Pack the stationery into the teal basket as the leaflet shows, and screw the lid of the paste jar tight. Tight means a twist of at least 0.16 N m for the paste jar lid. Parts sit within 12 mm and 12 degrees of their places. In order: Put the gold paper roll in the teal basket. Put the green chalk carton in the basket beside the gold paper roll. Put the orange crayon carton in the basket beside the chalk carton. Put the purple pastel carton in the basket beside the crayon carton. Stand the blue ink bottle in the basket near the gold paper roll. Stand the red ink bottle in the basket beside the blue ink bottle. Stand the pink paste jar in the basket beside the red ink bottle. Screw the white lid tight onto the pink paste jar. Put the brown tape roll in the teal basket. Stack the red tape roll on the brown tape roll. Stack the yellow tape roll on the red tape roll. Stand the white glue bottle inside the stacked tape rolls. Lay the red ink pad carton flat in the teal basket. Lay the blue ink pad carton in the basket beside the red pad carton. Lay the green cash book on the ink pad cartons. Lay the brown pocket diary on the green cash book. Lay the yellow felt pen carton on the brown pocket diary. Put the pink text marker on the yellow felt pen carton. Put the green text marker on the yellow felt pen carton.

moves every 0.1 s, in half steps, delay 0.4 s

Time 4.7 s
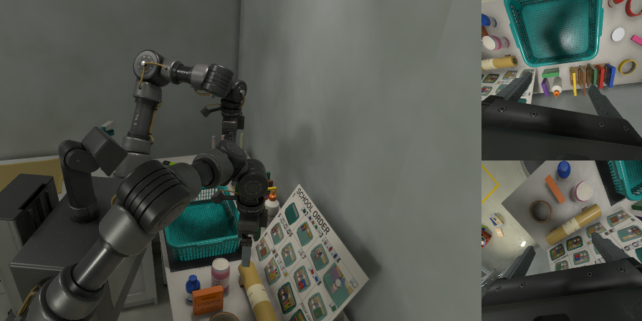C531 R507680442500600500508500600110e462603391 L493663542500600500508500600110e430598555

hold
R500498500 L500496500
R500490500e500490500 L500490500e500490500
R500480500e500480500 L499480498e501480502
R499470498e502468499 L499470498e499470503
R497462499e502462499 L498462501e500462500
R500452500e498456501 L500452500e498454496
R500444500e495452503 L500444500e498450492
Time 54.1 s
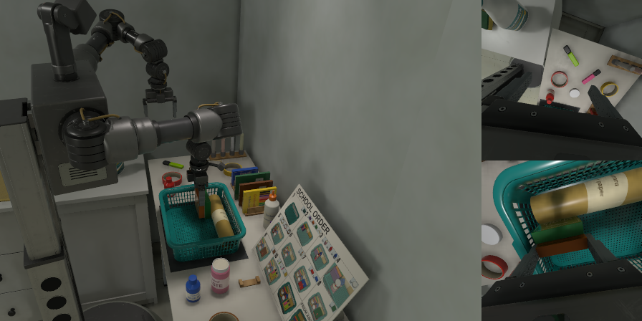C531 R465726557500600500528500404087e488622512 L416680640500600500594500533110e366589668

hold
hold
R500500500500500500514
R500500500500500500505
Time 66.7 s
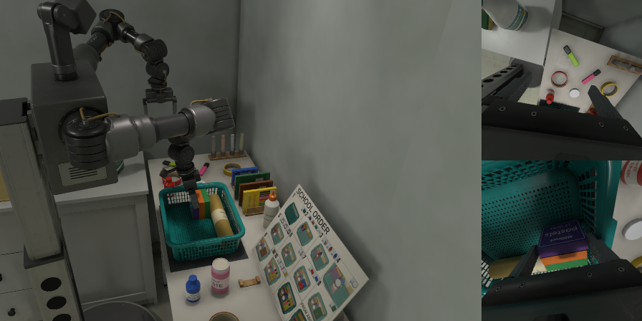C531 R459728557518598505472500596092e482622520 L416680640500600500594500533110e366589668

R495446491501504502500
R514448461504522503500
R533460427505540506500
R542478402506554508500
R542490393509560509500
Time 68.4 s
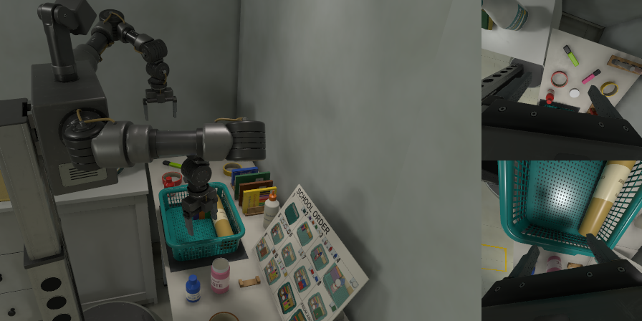C531 R473713499507600503574493567092e503612459 L416680640500600500594500533110e366589668

R484500398498550505500e438500374
R483512410497542504500e434518388 Le500502500
R491524442499526503500
R497530472498512501500
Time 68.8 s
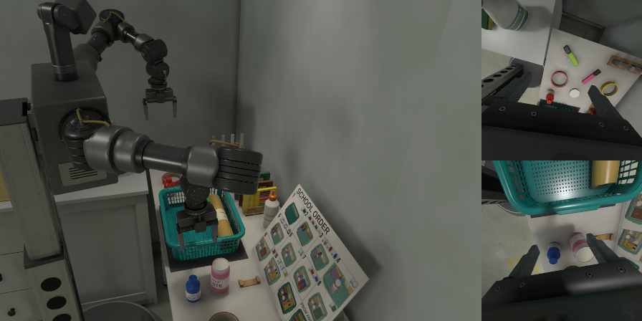C531 R471711474503600502595497532092e497614427 L416680640500600500594500533110e366589668

R501522493
hold
hold
hold
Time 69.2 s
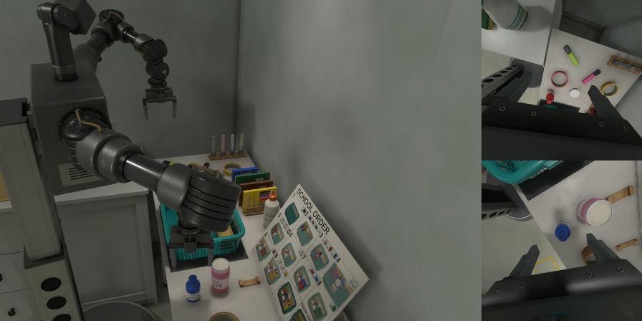C531 R469713457500600501600500503092e485617404 L416680640500600500594500533110e366589668

hold
hold
R500510500500500500460
R501520502500500500460e499520498
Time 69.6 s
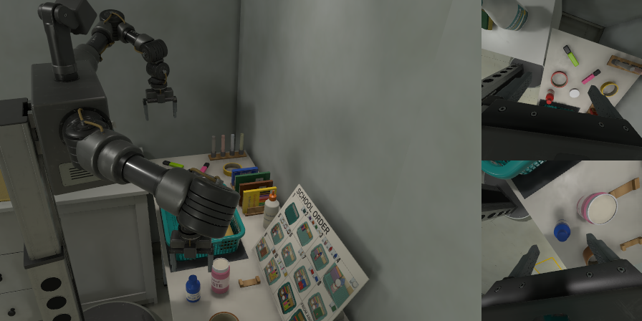C531 R469716456500600500600500502092e485618404 L416680641500600500594500533110e366589668

R500532500500500500460e496532493
R501542497500500500460
R501546497500500500472
R500540500
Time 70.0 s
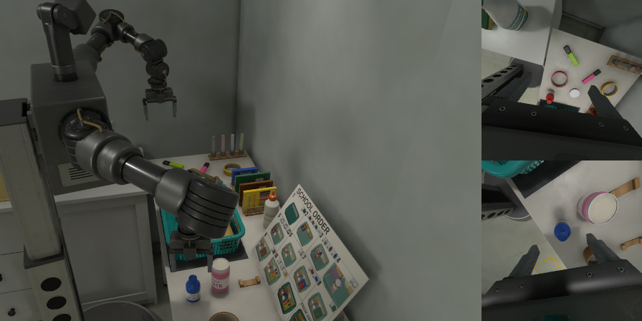C531 R469717456500600500600500502092e485619404 L416680640500600500594500533110e366589668

R500528500
R502516499
R500506500
R500502500
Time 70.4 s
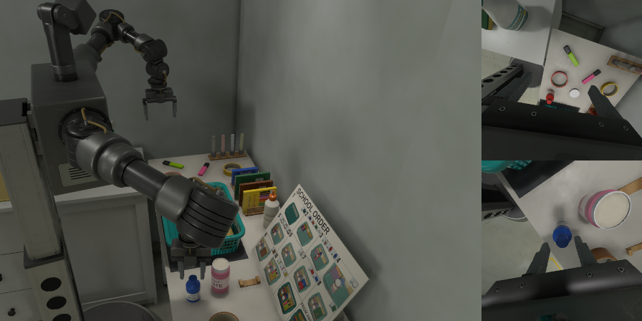C531 R469723455500600500600500502049e484625404 L416680640500600500594500533110e366589668

hold
hold
R500500500500500500472
hold
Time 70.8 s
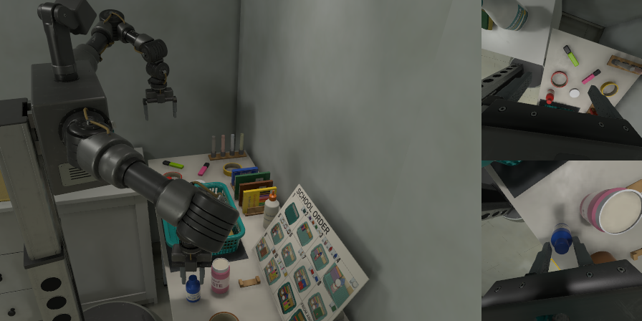C531 R469729455500600500600500502041e484628405 L416680640500600500594500533110e366589668

hold
hold
hold
hold
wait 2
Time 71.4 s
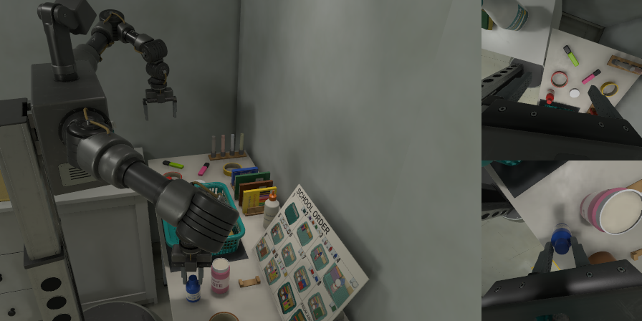C531 R469729455500600500600500502027e484628405 L416680640500600500594500533110e366589668

R500492500
R500482500
R500460500499500503500
R498440501497500508500
R496416502495500512500
R496402509492498515500
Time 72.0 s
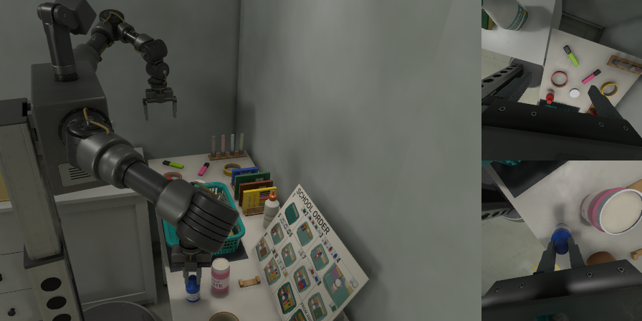C531 R469728455500600500600500502024e484627405 L416680640500600500594500533110e366589668

R496400536494494514500e530432545
R497414569495488512500e552424586
R501444600498482505500e564436622
R506472618503478501500e558458641
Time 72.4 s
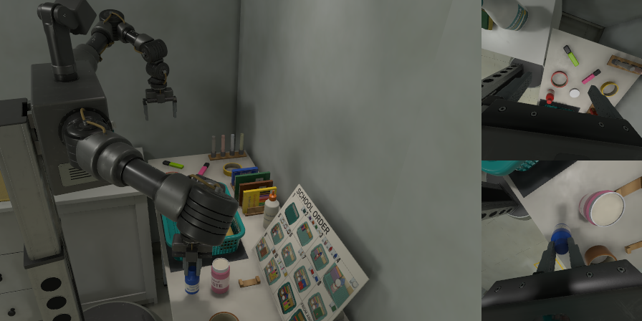C531 R469717456496600499600504502024e484621404 L416680640500600500594500533110e366589668

R507488629505478497500
R506494631506478495500
R503496631506478495500
R504494628506478495500
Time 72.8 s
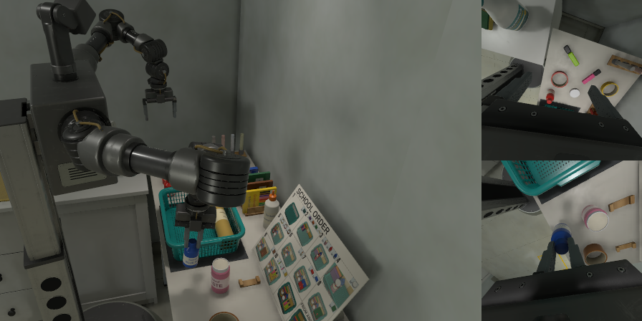C531 R468701464489599495599512507024e493607419 L416680640500600500594500533110e366589668

R504492632506478495500e503486631
R504492632505478493500
R506492631505478493500
R508492626504478494500
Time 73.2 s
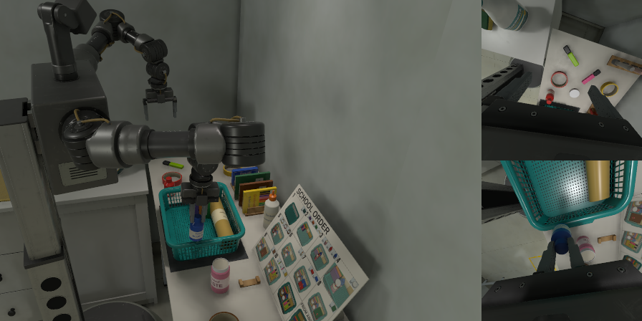C531 R470699493492600496596509525024e501604448 L416680640500600500594500533110e366589668

R508502608504480496500
R506512591504482496500
R503524555503490496500
R502530526
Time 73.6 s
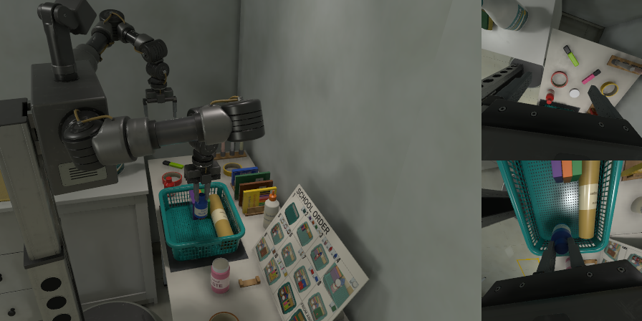C531 R471697521497600499592504540024e501602475 L416680640500600500594500533110e366589668

R500522504502498499500
hold
R501500497
hold
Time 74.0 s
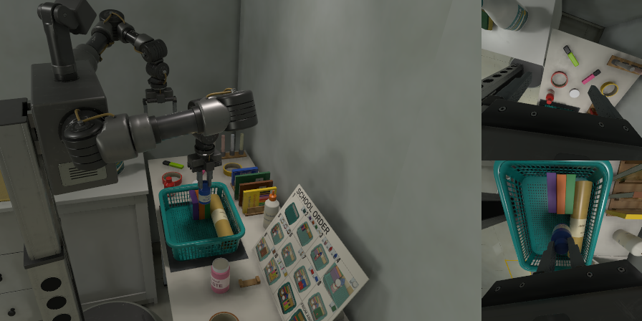C531 R472699539499600500586501550024e497604491 L416680640500600500594500533110e366589668

hold
R501506502
R499516503
R496532502e498520510
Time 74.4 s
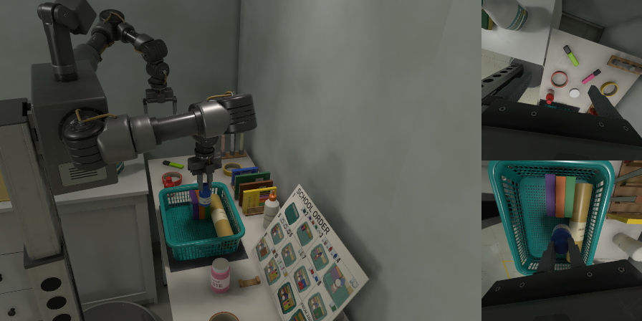C531 R472702540500600501586500552024e497606492 L416680640500600500594500533110e366589668

R496546500e497530513
R496556502
R496558502
R498560501
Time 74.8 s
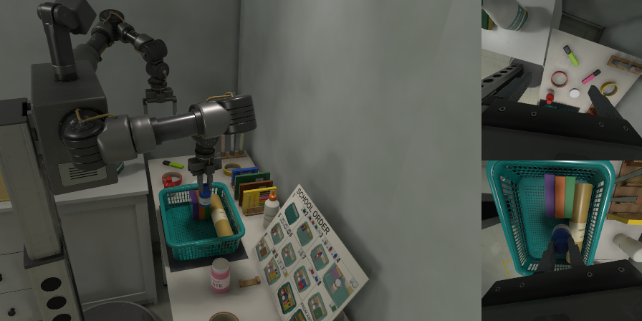C531 R472704541500600501586500551024e497608492 L416680640500600500594500533110e366589668

R502556499
R503546501
R503536501
R502526499
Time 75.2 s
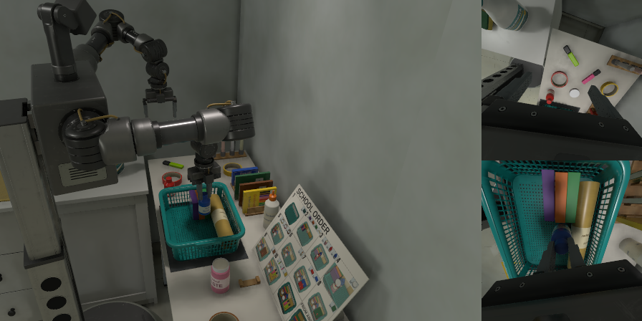C531 R471714541500600500586500552024e497615494 L416680640500600500594500533110e366589668

R500518500
R503512501
hold
R500502500
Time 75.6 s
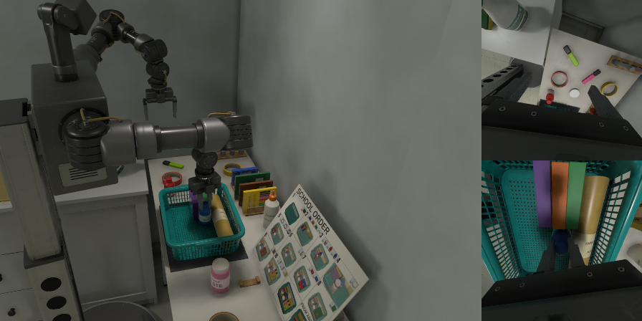C531 R471724541500600501586500551024e496623495 L416680640500600500594500533110e366589668

hold
hold
R500500500500500500514
R500500500500500500507
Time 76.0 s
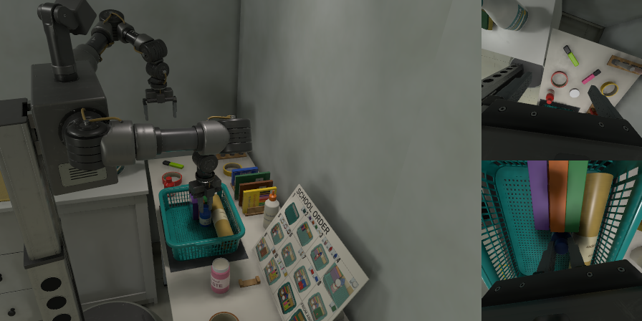C531 R472727541500600501586500551024e496625495 L416680640500600500594500533110e366589668

hold
hold
hold
hold
R498494501 L503506487500504500460
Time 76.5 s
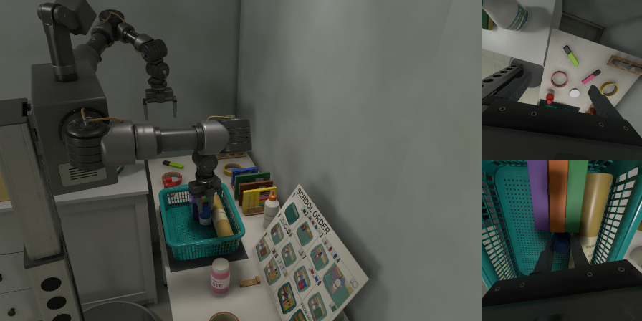C531 R472727541500600500586500551034e496625496 L416680640500600500594500533110e366589668

R498484501 L505516475500508500460
R498460501 L514532453500514500460
R501440493500502500500 L520546434500520500460
R514432461500506500500 L526558415500528500460e605516476
R529432425498512501500 L527566403500532500472e620524466
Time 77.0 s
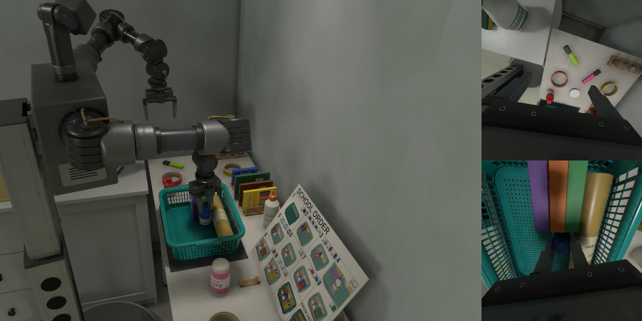C531 R472727541500600501586500551031e496625496 L416681640500600500595500533110e367590668

R540434397499516503500 L528570396500532500500e630536452
R544438383501518502500 L531570392500532500500
R546444378500518500500e513448363 L530568395500532500500
R545452381500516500500e501454365 L527564403499532498500
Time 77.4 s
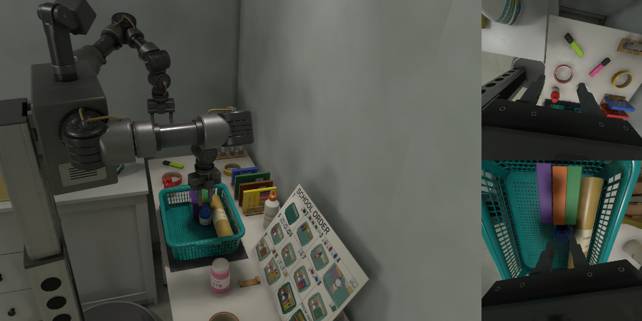C531 R472717539500600501587499550031e498617492 L420689628500600500598500519056e382592665

R545454381498516501500 L521560413499528498500
R542454380498518501500 L517554424499524498500
R542454380498518501500 L514538444500518500500
R541454383498518501500 L508524462500512500500
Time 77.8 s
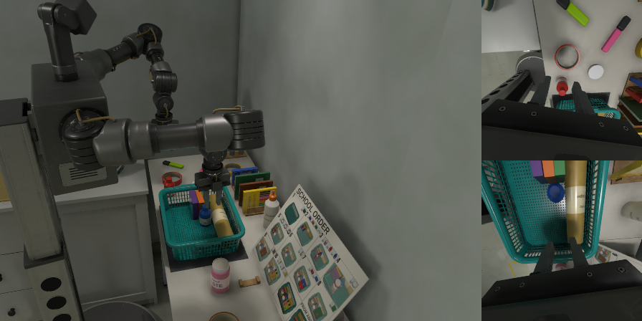C531 R481704517500600501592500539031e502606467 L426704606499600501600501497042e408601654

R540458392498516501500e455480381 L503510483499506498500
R535464406499516498500e455486402
R526472431499512498500 L499500503
R514480457
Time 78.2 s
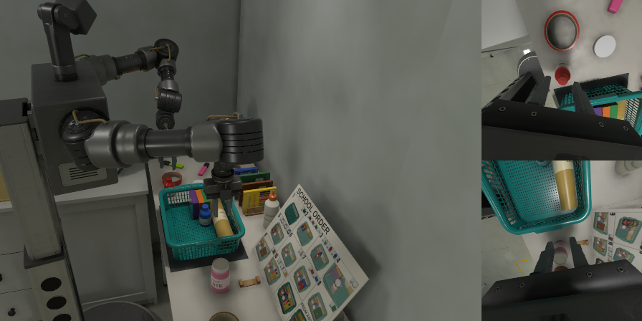C531 R489696495500600501596500530031e499600438 L429714592500600500598500480042e424612641

R507490478498502501500
R504498494498502501500
hold
hold
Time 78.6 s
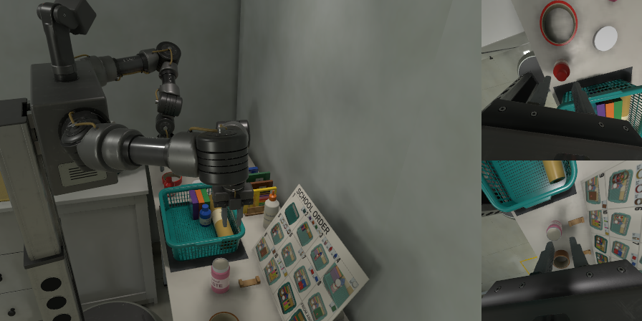C531 R497687473500600501598500518031e490597416 L430716589500600500597500476042e426613639

hold
hold
R499500498 L499508498
L498518496
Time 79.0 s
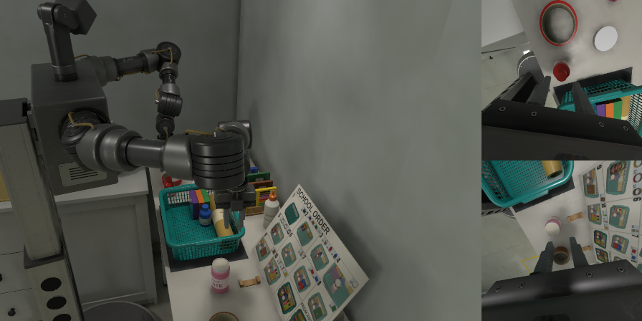C531 R498686470500600501599500516031e488597414 L430716589500600500597500476042e426613639

L497532495
L500540496
L501540497
L499536498
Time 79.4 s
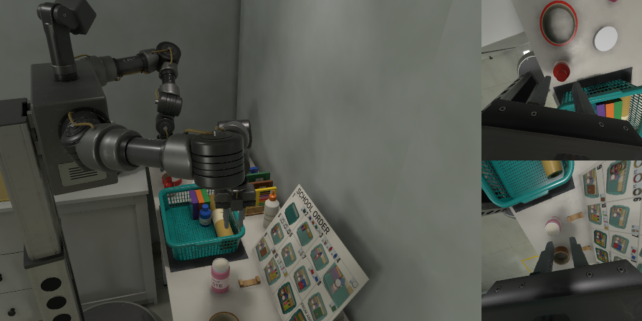C531 R498686470500600500599500516031e488597414 L430717589500600500597500477042e426614639

L497524499500502500500
L497514499
Le502500499
hold
